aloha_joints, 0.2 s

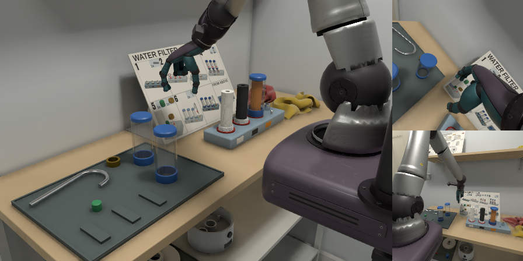R joints 3 22 -17 109 60 31 -84, 541 -65 198, 0 0 -100, 95 32 0, 69, tips 15 5 124, 24 88 125, 6 89 125, -10 40 66, -21 39 60. Torso joints 755. Base. Camera -124 648 484, 60 -70 -39, -76 -65 0
[0.047, 0.393, -0.299, 1.905, 1.050, 0.545, -1.464, 0.72, 0.015, 0.005, 0.124, 0.024, 0.088, 0.125, 0.006, 0.089, 0.125, -0.010, 0.040, 0.066, -0.021, 0.039, 0.060, 0.755, 0.000, 0.000, 0.000]

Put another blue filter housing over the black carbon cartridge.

[-0.067, 0.406, -0.240, 1.887, 1.013, 0.500, -1.396, 0.71, 0.015, 0.004, 0.124, 0.024, 0.088, 0.125, 0.006, 0.089, 0.125, -0.010, 0.040, 0.066, -0.021, 0.039, 0.060, 0.755, 0.000, 0.000, 0.000]
